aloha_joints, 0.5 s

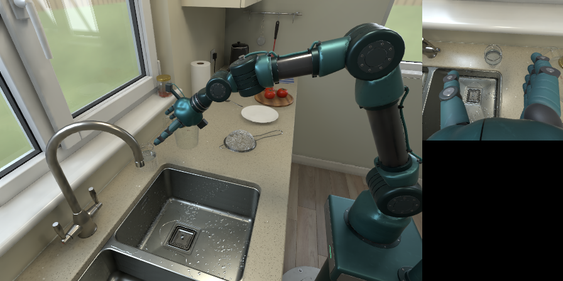R joints -6 23 91 0 18 90, 756 70 1104, 73 7 -68, 9 -100 0, 126, tips 0 -76 145, 35 74 147, 12 74 147, -12 74 147, -35 74 147. Camera 402 654 1519, 26 -78 -57, -95 -32 0
[-0.097, 0.409, 1.596, 0.005, 0.319, 1.575, 1.00, 0.000, -0.076, 0.145, 0.035, 0.074, 0.147, 0.012, 0.074, 0.147, -0.012, 0.074, 0.147, -0.035, 0.074, 0.147]

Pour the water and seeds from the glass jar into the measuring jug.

[-0.097, 0.443, 1.600, 0.003, 0.279, 1.573, 0.96, 0.000, -0.071, 0.145, 0.035, 0.069, 0.147, 0.012, 0.069, 0.147, -0.012, 0.069, 0.147, -0.035, 0.069, 0.147]
